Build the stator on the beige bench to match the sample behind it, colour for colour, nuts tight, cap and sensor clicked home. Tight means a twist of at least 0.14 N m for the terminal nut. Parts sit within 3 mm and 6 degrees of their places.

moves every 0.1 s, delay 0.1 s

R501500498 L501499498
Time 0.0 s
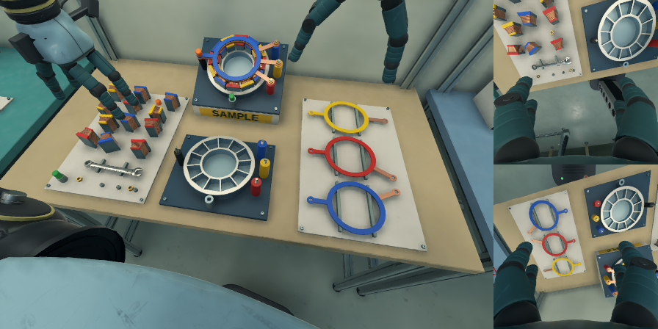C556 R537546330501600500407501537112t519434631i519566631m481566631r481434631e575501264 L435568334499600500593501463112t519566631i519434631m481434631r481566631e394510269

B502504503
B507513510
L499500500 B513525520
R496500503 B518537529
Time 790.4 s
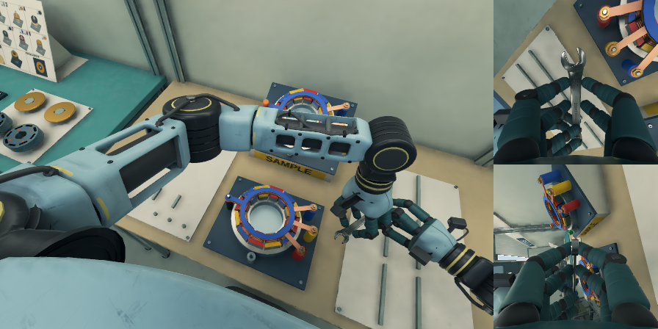C556 R581624305445525580515597480000t519494630i519504630m481505630r481491630e623564199 L563622294513596477450526583017t519517631i519484631m481484631r481516631e480571317

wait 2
Lt500494500i500506500m500505500r500495500
hold
Lm500506500r500495500
Lt500499500i500501500m500503500r500499500
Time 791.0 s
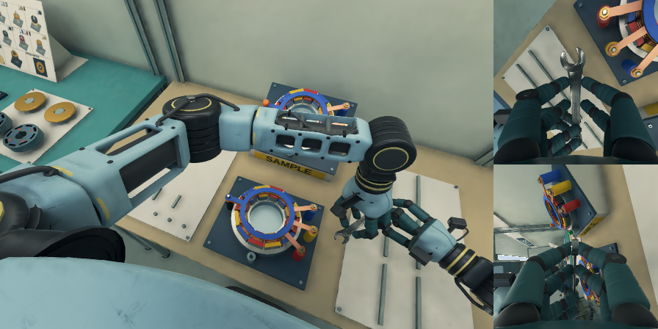C556 R581624304445525580515597480000t519494630i519504630m481505630r481491630e623564199 L563622294513596477450526583012t519513632i519485632m481486632r481514632e480571317

Lt500496498i500508497m500506498r500494498
Lt500492496i500513494m500510495r500489495
hold
Li500512495
hold
hold
Lt500489496i500518492m500515493r500485493
Lt500485493i500524488m500521489r500479489
Lm500522489r500478489
Li500524488
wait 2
Rt500505498i500491495m500487493r500515492
Rt501500500i500501500m500501500r500501500
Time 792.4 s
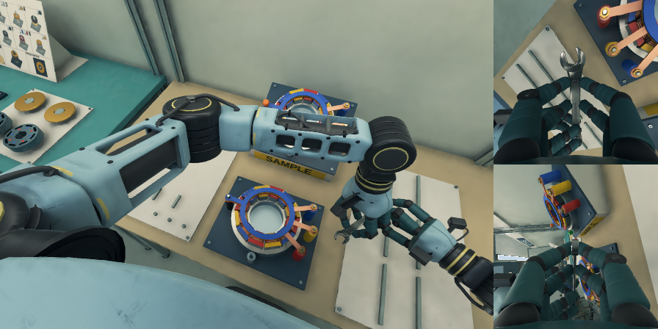C556 R581624304445525580515597480000t519494630i519504630m481505630r481491630e623564199 L563623294513596477450526583009t519512630i519486631m481488630r481512631e480571317

Rt500498500i500502500m500502500r500498500
Rt500496500i500504500m500504500r500496500
Rt499489500i500512500m500511500r500489500
Rt500483500i500519500m500517500r500483500
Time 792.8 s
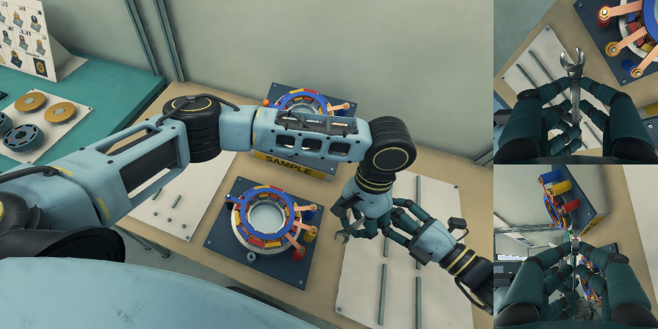C556 R581624304445525580515597480005t519489630i519509630m481510630r481486630e623564199 L563623294513596477450526583009t519512630i519486631m481488630r481512631e480571317

Rt500486501i500515501m500513501r500489501
Rt500493500i500508500r500496500
Rt500499500i500502500
Rt500501500r500501500
Rt500496500i500505500m500506500r500496500
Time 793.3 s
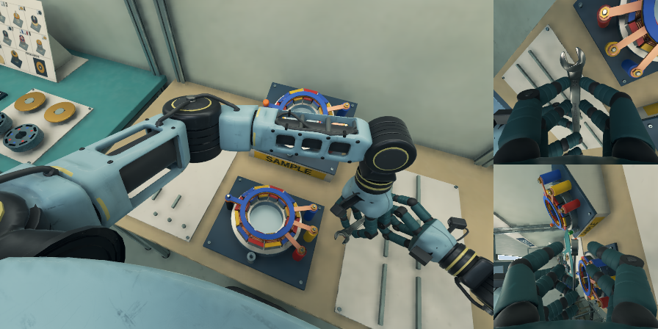C556 R581624304445525580515597480031t519476631i519523631m481523631r481477631e623564199 L563622294513596477450526583009t519512630i519486631m481488630r481512631e480571317

hold
hold
Rm500502500
R499499498t500497500i500503500m500503500r500496500
R501498497
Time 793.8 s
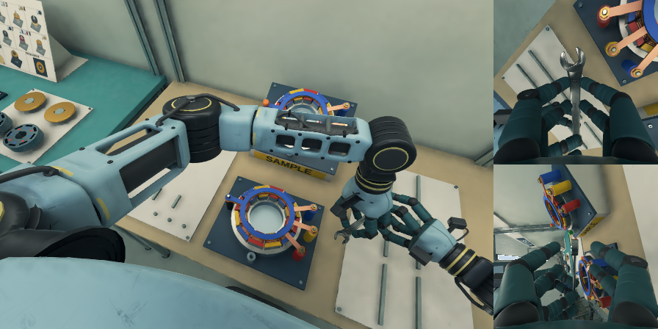C556 R581624304445525580515597480040t519472631i519528631m481528631r481473631e623564199 L563622294513596477450526583009t519512630i519486631m481488630r481512631e480571317

R503497493t500495500i500505500m500505500r500494500
R507495487
R511494481t500494500i500507500m500507500r500494500
R516492474m500505500r500495500
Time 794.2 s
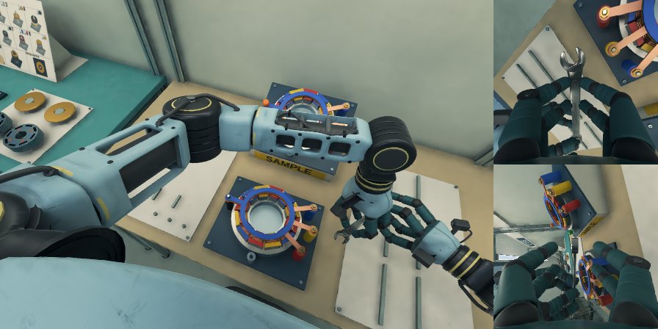C556 R583623302445525580515597479049t519467631i519532631m481532631r481467631e624561197 L563623294513596477450526583009t519512630i519486631m481488630r481512631e480571317

R519490471t500494500i500506500m500506500r500494500
R519489469
R519489470t500495500i500505500m500505500r500495500
R518490471
